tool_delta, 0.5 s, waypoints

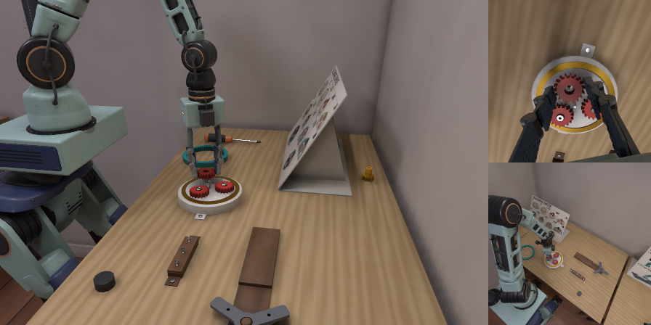R -103 394 829, -1 100 0, 94 0 34, 48. Base. Camera 466, 0 42 91, 100 1 0

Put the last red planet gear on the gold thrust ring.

R500499504500500500495 B500500500
